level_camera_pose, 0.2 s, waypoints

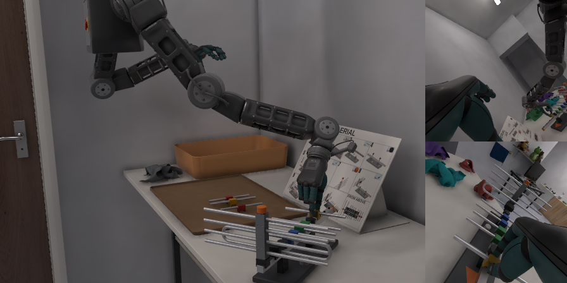R 257 470 1352, -1 100 -2, -54 -3 -84, 2, tips 15 34 124, 16 60 125, 7 44 63, -10 42 56. L -8 120 1973, 42 71 -56, -42 70 57, 96, tips 15 12 123, 21 -106 124, 4 -106 125, -13 -107 122. Base. Camera 579, -1 20 98, 100 4 0
R564617588499600498446497416002t500500500i500500500m500500500r500500500 L498530743542571444458570557096t500500500i500500500m500500500r500500500 B500500500

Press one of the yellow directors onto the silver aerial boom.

R564619588499600498446497416000t502520493i503481493
